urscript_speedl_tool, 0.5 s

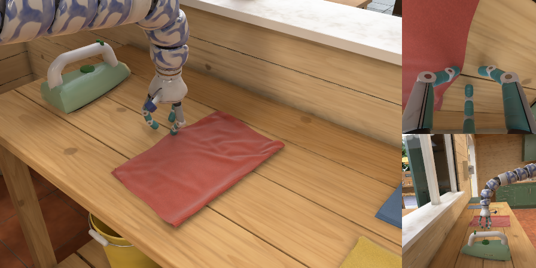R -89 591 899, -8 99 11, -61 -14 78, 40, tips 0 -28 147, 24 14 146, -24 14 146. Camera 610, 0 57 82, 100 1 0

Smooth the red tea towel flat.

speedl(in_tool([-0.089, -0.003, -0.023, -0.16, -0.27, 0.30]), a=5)
rq_move(183)
set_thumb([0.000, 0.003, -0.002])
set_index([0.000, 0.000, 0.000])
set_middle([0.000, 0.000, 0.000])
